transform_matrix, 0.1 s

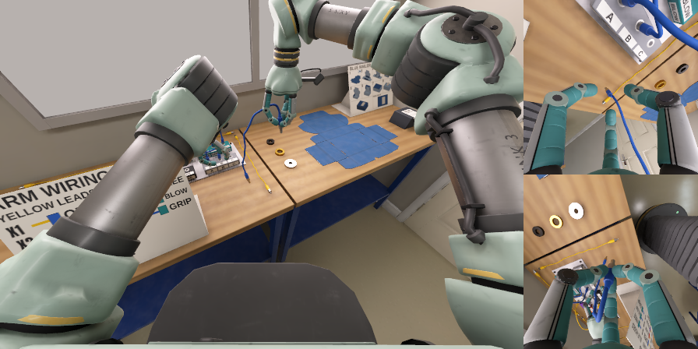R 584 -55 310, 0 1 -100, -90 44 0, 7, tips 0 -12 144, 9 5 144, -10 6 144. L 617 162 144, 14 -39 -91, 98 15 8, 45, tips 0 31 147, 27 -15 146, -26 -15 147. Base. Head 0 46. Camera 108 0 577, 69 0 -72, 0 -100 0
right matrix: -0.443 -0.897 -0.002 0.584 -0.897 0.443 0.006 -0.055 -0.005 0.004 -1.000 0.310; gripper: 0.007; thumb: 0.000 -0.012 0.144; index: 0.009 0.005 0.144; middle: -0.010 0.006 0.144
left matrix: -0.107 0.985 0.138 0.617 0.909 0.153 -0.387 0.162 -0.402 0.084 -0.912 0.144; gripper: 0.045; thumb: 0.000 0.031 0.147; index: 0.027 -0.015 0.146; middle: -0.026 -0.015 0.147
base: 0.000 0.000 0.000
head: 0.001 0.800

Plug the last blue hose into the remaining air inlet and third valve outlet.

right matrix: -0.443 -0.897 -0.002 0.584 -0.897 0.443 0.007 -0.055 -0.005 0.004 -1.000 0.297; gripper: 0.027; thumb: -0.001 0.015 0.126; index: -0.022 -0.013 0.115; middle: 0.022 -0.012 0.115
left matrix: -0.108 0.984 0.140 0.627 0.908 0.155 -0.389 0.134 -0.404 0.085 -0.911 0.131
